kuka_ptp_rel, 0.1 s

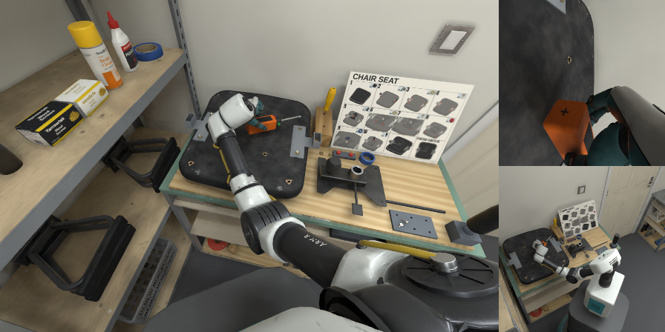R joints 38 -9 71 -45 -68 -11, 631 -280 173, 0 -67 -74, 100 1 0, 36, tips 15 20 124, 24 71 125, 6 70 125, -10 43 56, -22 42 51. Torso joints 381. Base. Head -20 50. Camera 74 -29 677, 59 -22 -78, -34 -94 1

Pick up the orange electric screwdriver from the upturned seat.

GRIP(21.2)
